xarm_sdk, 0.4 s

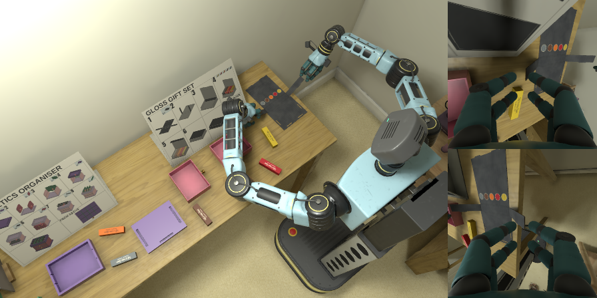R 588 -225 86, -1 48 -88, 7 -88 -48, 18, tips 19 -16 131, 19 17 131, -19 17 131, -19 -17 131. L 570 97 82, 3 -50 -87, 6 -87 50, 17, tips 19 17 131, 19 -17 131, -19 -16 131, -19 17 132. Base. Camera -11 643 1515, 34 -23 -91, -59 -81 -2
right.set_servo_cartesian([588.1, -224.7, 86.0, -151.4, -1.3, 3.8])
right.set_gripper_position(133)
right.move_thumb(18.6, -16.5, 130.9)
right.move_index(18.6, 17.3, 131.3)
right.move_middle(-18.6, 16.7, 131.2)
right.move_ring(-18.6, -16.8, 131.1)
left.set_servo_cartesian([569.6, 97.5, 81.9, 150.2, 0.4, 3.5])
left.set_gripper_position(133)
left.move_thumb(18.6, 16.9, 131.1)
left.move_index(18.6, -16.8, 130.9)
left.move_middle(-18.6, -16.2, 130.8)
left.move_ring(-18.6, 17.2, 131.6)
base.move(0.0, 0.0, 0.0)

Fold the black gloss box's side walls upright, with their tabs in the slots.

right.set_servo_cartesian([587.1, -230.8, 81.7, -150.5, 0.0, 3.1])
right.set_gripper_position(132)
right.move_thumb(18.6, -16.5, 131.6)
right.move_index(18.6, 16.4, 131.1)
right.move_middle(-18.6, 16.3, 131.1)
right.move_ring(-18.6, -16.5, 131.0)
left.set_servo_cartesian([569.6, 97.6, 81.3, 150.3, 0.4, 3.4])
left.set_gripper_position(131)
left.move_thumb(18.6, 17.1, 131.4)
left.move_index(18.6, -16.0, 131.3)
left.move_middle(-18.6, -16.6, 131.3)
left.move_ring(-18.6, 16.9, 131.5)
base.move(0.0, 0.1, 0.0)
